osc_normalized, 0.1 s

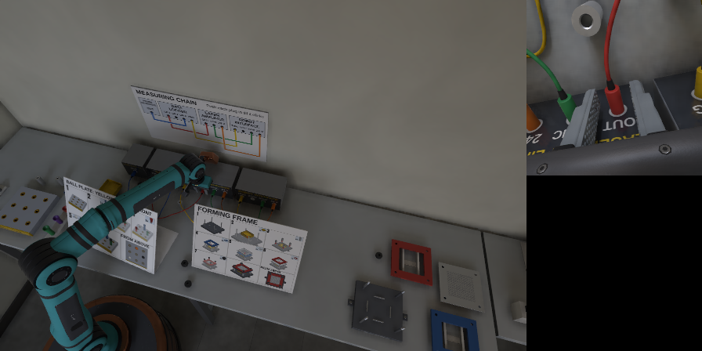R 618 -491 59, 12 -3 -99, 28 96 1, 34. Base. Camera -140 -724 1268, 57 -3 -82, -3 -100 1

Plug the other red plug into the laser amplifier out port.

[-0.006, -0.003, 0.105, 0.004, 0.002, -0.028, 0.39, 0.000, 0.000, 0.000]
